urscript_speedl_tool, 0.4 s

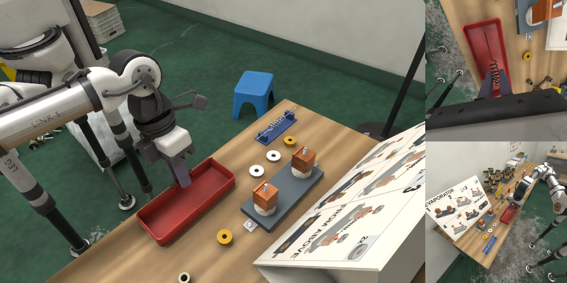R -107 440 353, 15 98 -14, 67 -21 -71, 14. Camera 527, -7 70 71, 99 10 0

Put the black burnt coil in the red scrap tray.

speedl(in_tool([0.000, -0.016, 0.091, 0.20, -0.01, 0.02]), a=5)
rq_move(233)
